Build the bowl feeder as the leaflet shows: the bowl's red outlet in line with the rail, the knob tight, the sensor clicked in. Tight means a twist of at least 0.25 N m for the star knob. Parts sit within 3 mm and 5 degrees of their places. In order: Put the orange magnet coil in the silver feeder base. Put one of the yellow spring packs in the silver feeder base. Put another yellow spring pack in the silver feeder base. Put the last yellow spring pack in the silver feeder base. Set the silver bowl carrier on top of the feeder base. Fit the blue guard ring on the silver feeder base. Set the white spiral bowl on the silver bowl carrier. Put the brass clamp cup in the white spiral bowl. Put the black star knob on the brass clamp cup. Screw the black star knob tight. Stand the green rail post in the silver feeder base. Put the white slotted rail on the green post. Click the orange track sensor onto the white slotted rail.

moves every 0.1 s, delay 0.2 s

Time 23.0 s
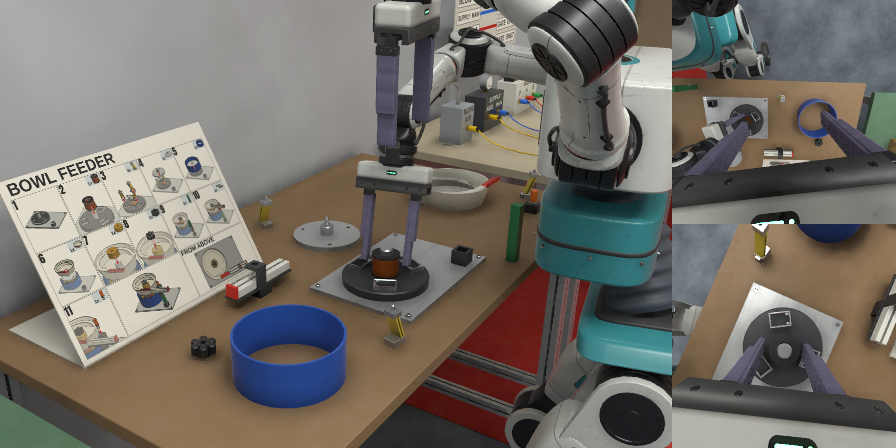C524 R525646552491596475406500533066e569567633 L526571499500600500459500409128e564529439

R520491542502508499500
R524498549502509499500e528488538
R524499549502509499500
R524498549502509498500
R524498549502509498500
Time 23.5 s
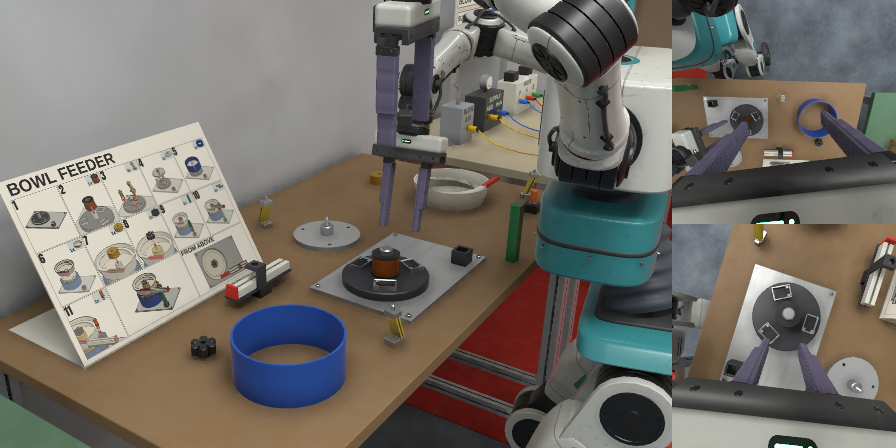C524 R533637570489597478410499544052e580559648 L526572499500600500459500409128e564529439

R526499548502510498500
R528500547502510498500
R530500545503510497500e542497526
R533500543503511497500e543499522
R535500542502512497500e548502521
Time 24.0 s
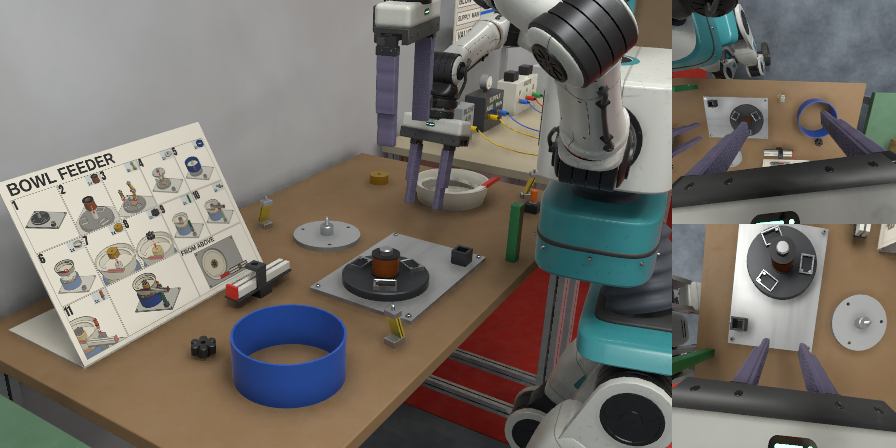C524 R547636596487598483420500560052e601558667 L526571499500600500459500409128e564529439

R537500541502512497500
R538500540503513497500
R538501539503513497500
R538501539502514497500
R538501540502515497500
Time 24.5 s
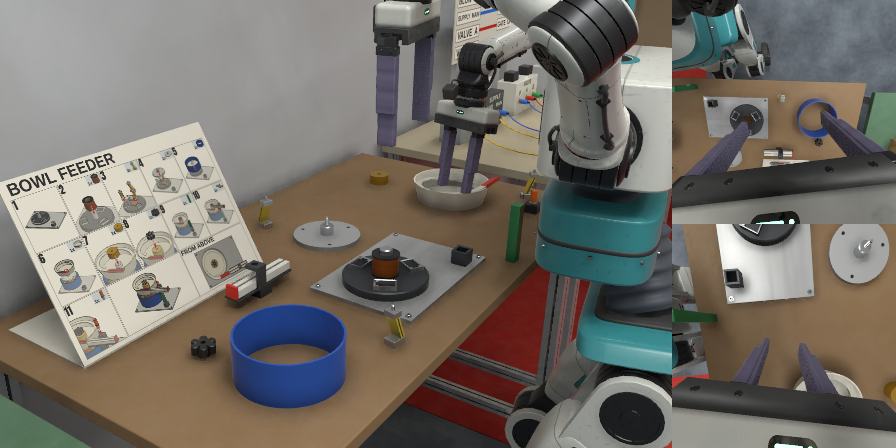C524 R566636619488599489435500576052e628561678 L526571499500600500459500409128e564529439

R538500540503515496500
R538500540503516495500
R539500539502517495500
R541500538502517496500
R543500536502517496500e546531478
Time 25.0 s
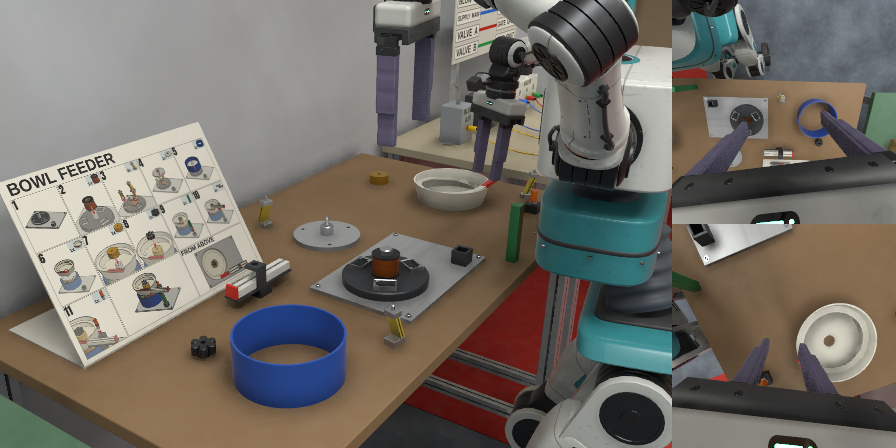C524 R587636640491599496459500591052e660572678 L526571499500600500459500409128e564529439

R544501534501516495500e541530476
R541501531501515495500e533524477
R539501527501514495500e529511478
R530500520501511496500e522502483
R520499514501508497500e515496489
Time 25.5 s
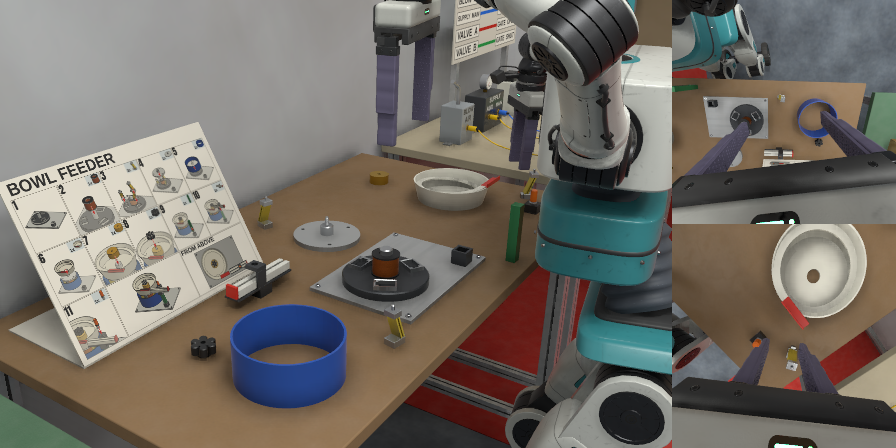C524 R610637659496600499489501599052e685588666 L526571499500600500459500409128e564529439

R510500508e507496495
R503500503
hold
hold
R500507500e502497499
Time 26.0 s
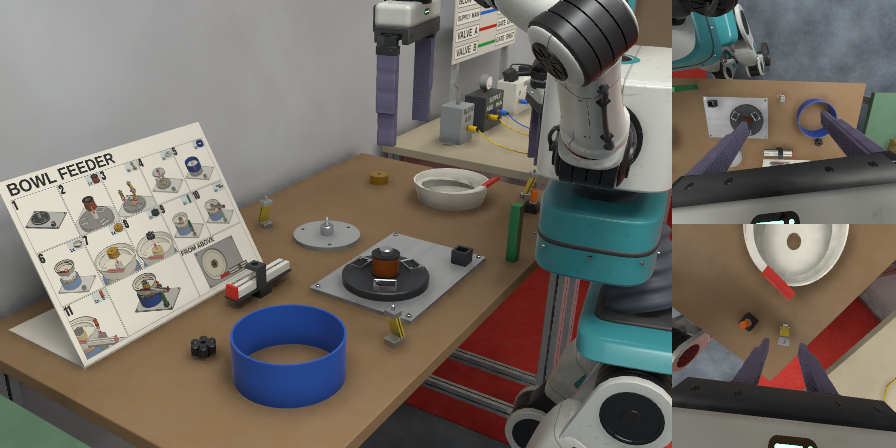C524 R619637665500600500501500600052e692588660 L526571499500600500459500409128e564528439

R500515500501499500500e505492497
R500520500
R500522500500499500500
R500520500
R500516500
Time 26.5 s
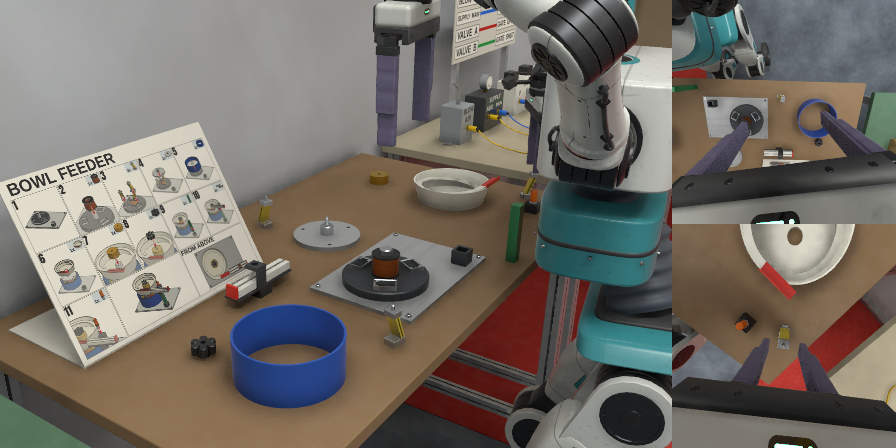C524 R619642665500600501500499600052e693585660 L526571499500600500459500409128e564529439

R500508500
hold
R500500500
R500500500500500500460
R500500500500500500460
